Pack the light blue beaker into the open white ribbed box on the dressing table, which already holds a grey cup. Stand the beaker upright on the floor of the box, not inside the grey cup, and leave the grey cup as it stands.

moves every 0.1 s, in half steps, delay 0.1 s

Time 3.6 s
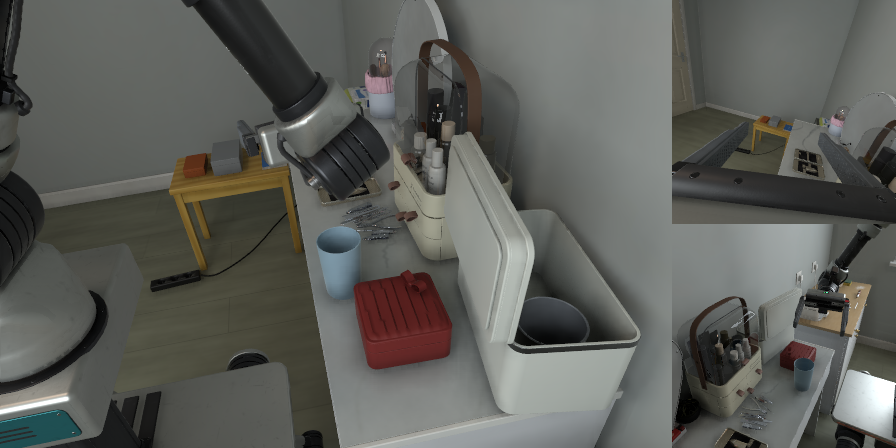C536 R472566418467520592594496534128e447479344

hold
R504506498496502500500
R507516495487504499500
R510528489476508500500
R517540484466512497500
R522546480459516496500
R525550476456516495481
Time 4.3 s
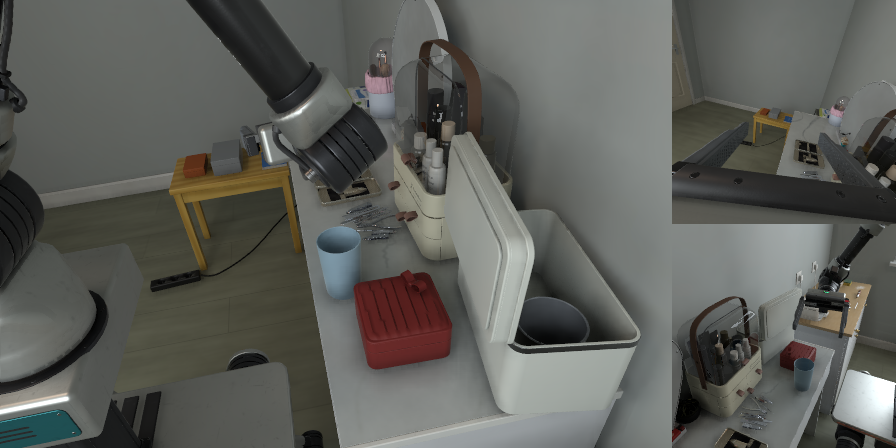C536 R474569417470529591595499531128e444477344

R526550474455518496500
R527552471453518497500
R528550468453518497500
R528550468453518497500
R528548468453518497500
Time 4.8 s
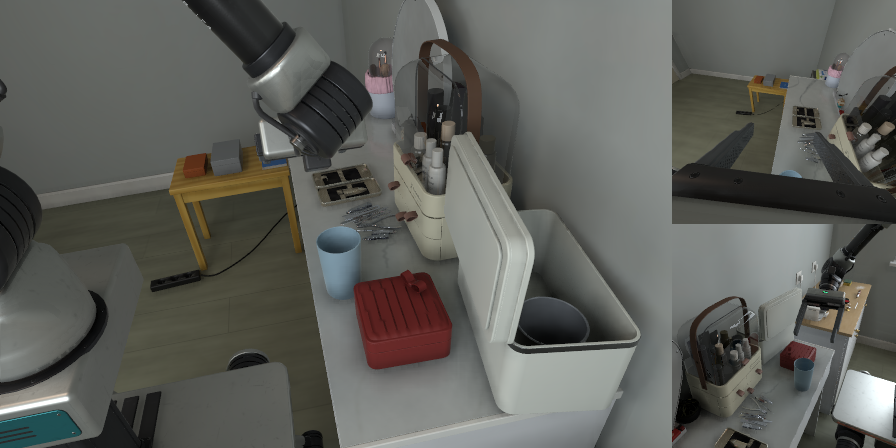C536 R479580412481557580598505519109e435473346

R526550469453518497500
R526550469453516497500
R524550470453516497500
R523550473452516495500
R521550473454518494500
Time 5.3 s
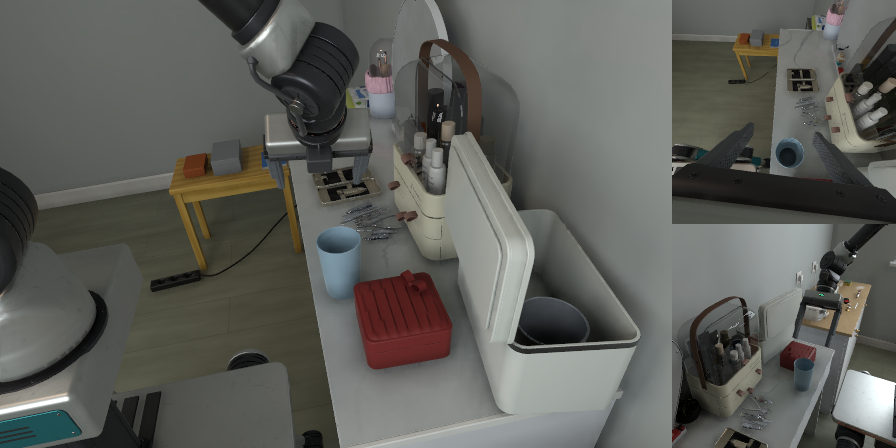C536 R484590406491580559600507506109e430471348

R519550474454518494500
R517550475455518496500
R514548481455516496500
R511546484459516496500
R509538490465512496500
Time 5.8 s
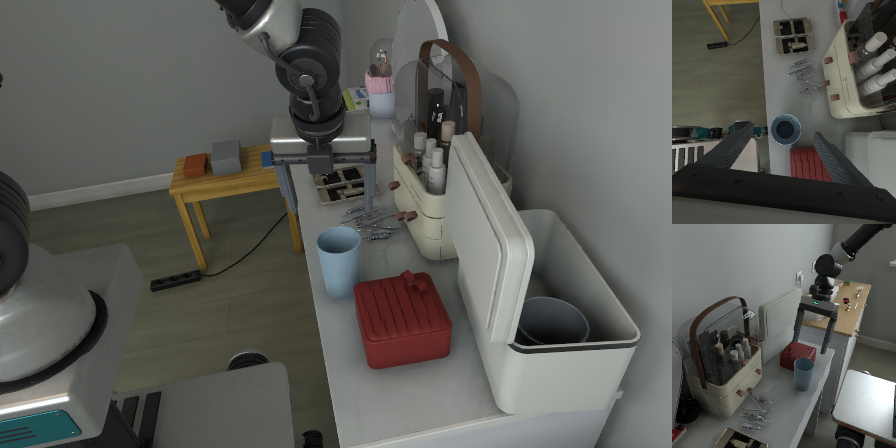C536 R487600400499595532600504492109e429472355

R506528493474510496500
R504518494481506497500
hold
hold
hold
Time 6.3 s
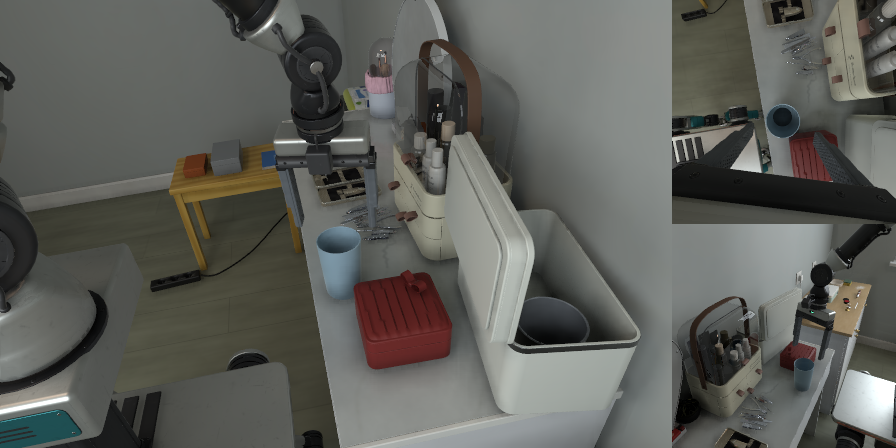C536 R489605399502599514599500485109e430474362

hold
R498504501
R498522505
R499544512501500502500
R499574518
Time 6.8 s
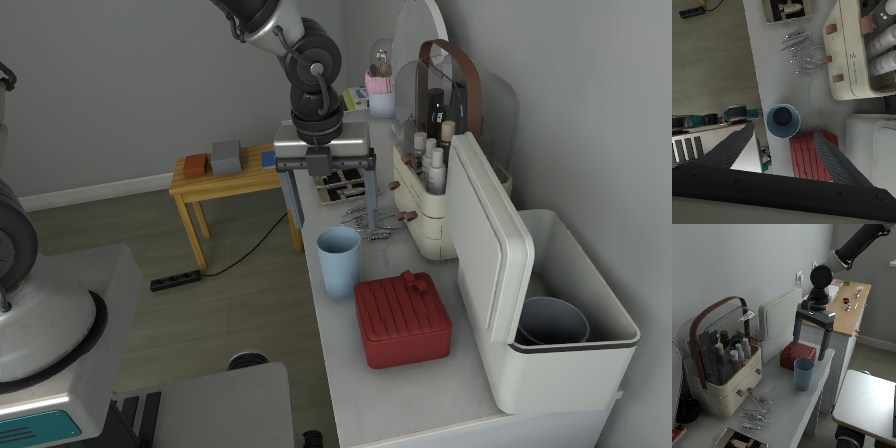C536 R488607399502599513599500485109e430474363

R501592523
R501600522
R500596520
R500578515
R500558511
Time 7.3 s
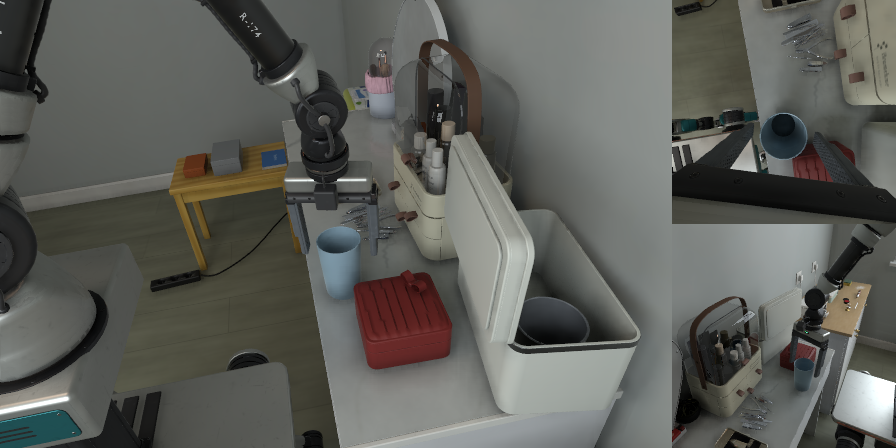C536 R488625403501599514599501485109e441482371

R500534504
hold
hold
R498502501500500500460
R500500500500500500460
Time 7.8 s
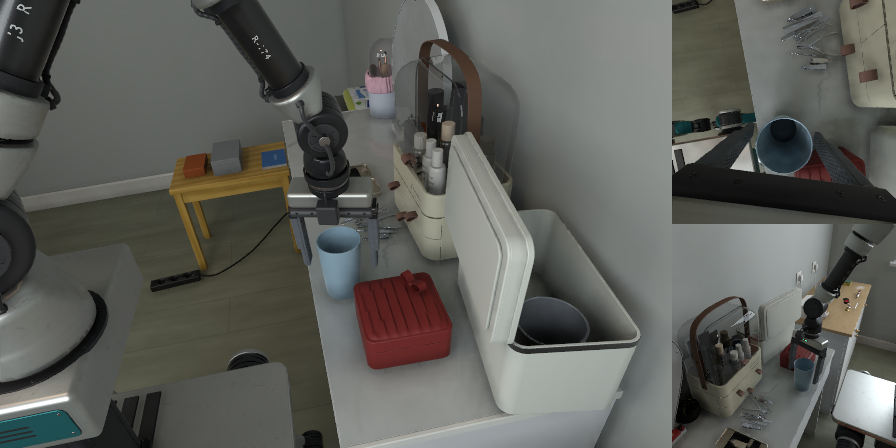C536 R488631404502599514599500485109e446486373

R500500500500500500460
R500500500500500500460
R500500500500500500490
R500500500500500500490
R500500500500500500490
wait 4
R500474500
R502446499
R504410498
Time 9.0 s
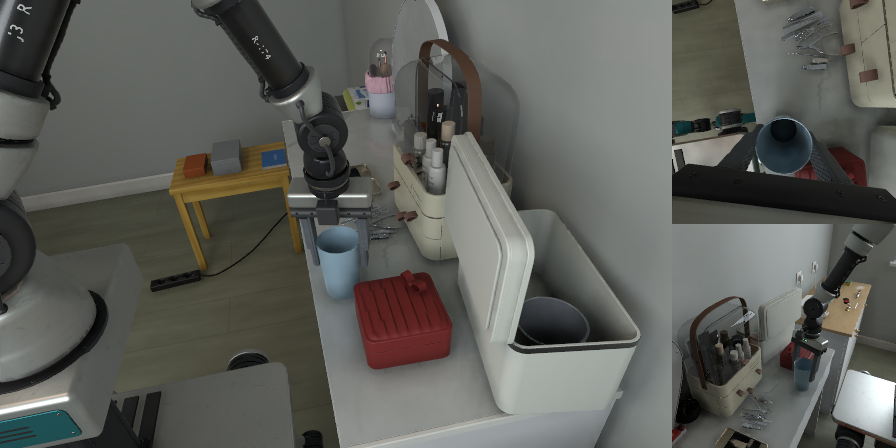C536 R488630404502599514599500485075e445485373

R509384496500504500500
R515368494500516500500
R518360490502532499500
R524358490501542497500
R529358487501548497500
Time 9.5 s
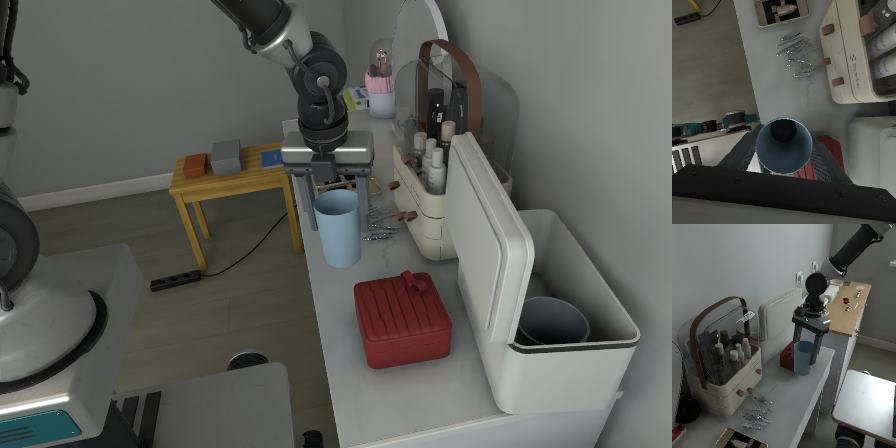C536 R490608403503599514598500478075e432476366

R535360485501550497500
R540362482502550499500
R548364479501550497500
R555368476501550497500
R563372475501550497500
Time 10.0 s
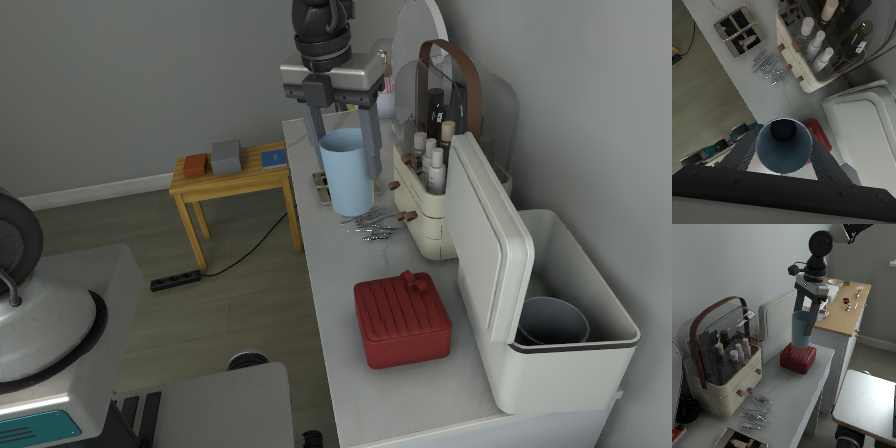C536 R497580400509599513585499447075e420470357

R569376474503550497500
R579382472503550497500
R589390470503550497500
R602402469501550497500
R612416466501550497500
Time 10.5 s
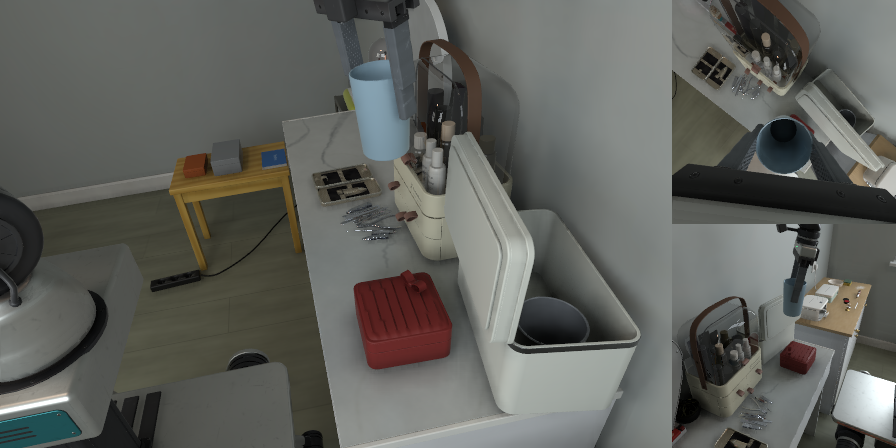C536 R512555395516598511561499421075e420469356

R623436466501548497500
R631458465503550497500e593554562
R638488466503550497500e602574584
R637512469503550497500e608598603
R622536475500546496500e604614607
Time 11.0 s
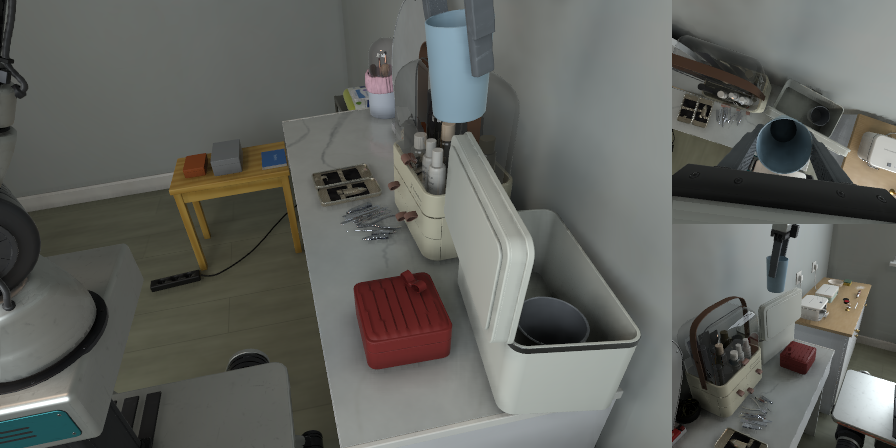C536 R536543388519598506530500405075e436478367

R606554482500540496500e596630604
R589566489500532496500e583630586
R575578496500522496500e569612559
R558578499e550582535
R539570498
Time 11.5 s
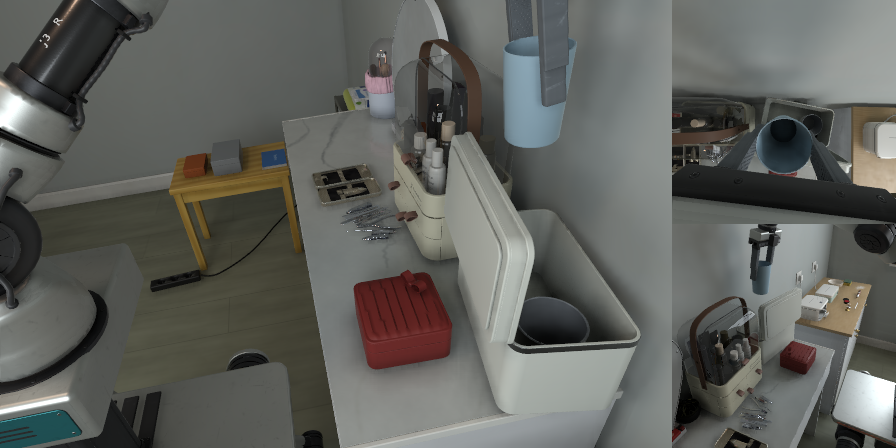C536 R557553384521598501503500400075e456502386

R523552499
R513530499
hold
R502504499
hold
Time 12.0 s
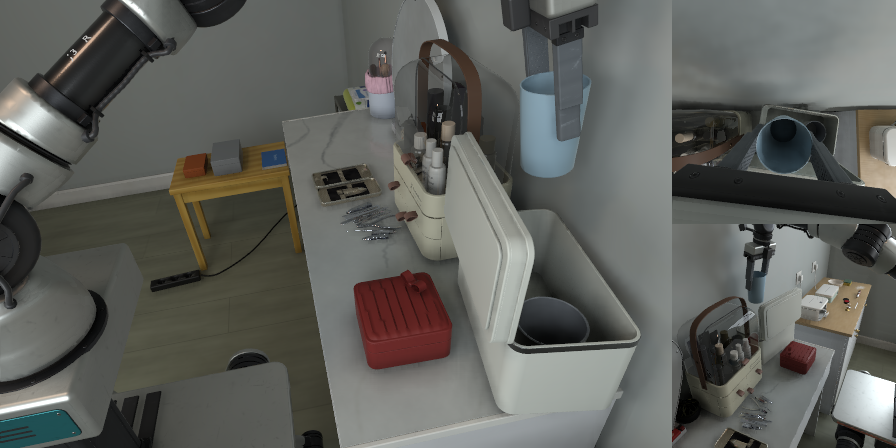C536 R563563384522597501501500400075e460509388

hold
R498522496499500503500
R498546495500500504500
R497580493500500509500
R497600493500500511500
R495616493499500512500
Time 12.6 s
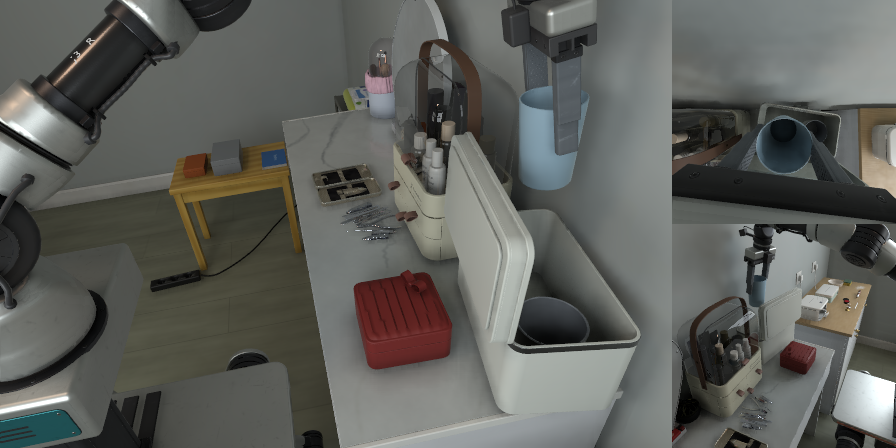C536 R562569384520598501501500400075e461511389

R498624495500500511500e519550514
R497626497e515552520
R499628498
R497626499
R500626500
